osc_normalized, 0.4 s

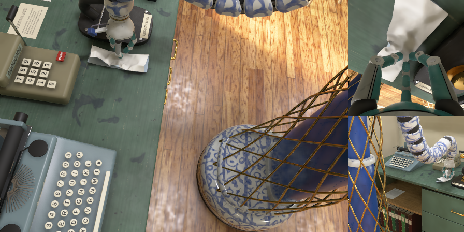R 725 -161 813, -1 10 -100, 2 -100 -10, 15, tips 0 -16 146, 14 8 146, -13 8 146. Camera 575 457 1664, -6 -43 -90, -99 -11 12

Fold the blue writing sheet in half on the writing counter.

[0.001, -0.003, -0.039, 0.007, -0.002, 0.002, 0.74, 0.000, 0.000, 0.000, 0.000, 0.000, 0.000, 0.000, 0.000, 0.000]
